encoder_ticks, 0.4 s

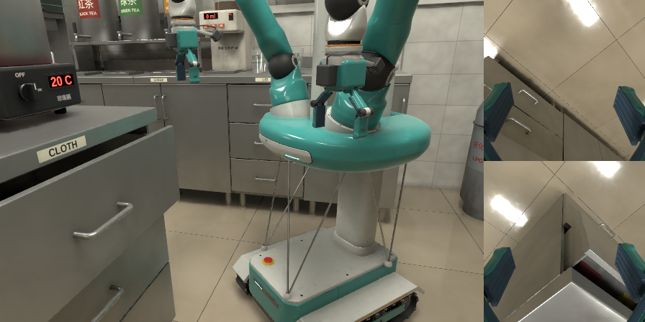R joints -24 28 94 -20 68 33, 469 -78 908, 0 0 -100, 0 100 0, 96. L joints 21 1 127 -26 47 -5, 330 360 833, 0 0 -100, 0 100 0, 96. Torso joints 409. Camera 780 811 990, -45 -83 -32, -88 48 -3
1771,2363,3119,1824,2821,2428,96,2291,2062,3492,1756,2586,1996,96,409

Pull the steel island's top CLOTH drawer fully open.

1771,2365,3117,1824,2821,2428,96,2297,2091,3466,1810,2556,1994,56,409
